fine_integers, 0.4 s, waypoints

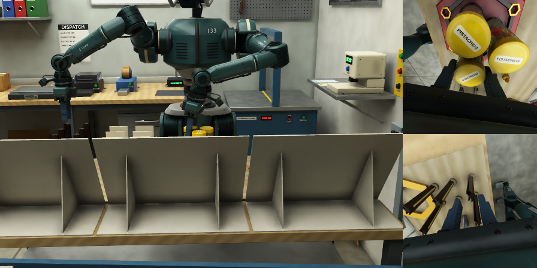R 357 -503 200, 1 0 -100, -100 1 -1, 32. L 412 -32 151, -6 -20 -98, 97 -26 0, 50. Base. Camera 2002 -12 597, -96 1 -28, 2 100 -1
35684,-50345,20007,-22076,22252,-128,3161,41216,-3174,15088,23901,18298,-2505,5045,0,0,0

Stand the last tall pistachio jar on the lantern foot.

35678,-50345,20010,-22075,22251,-129,3161,41225,-3159,14651,23889,18295,-2597,4067,-10,15,1
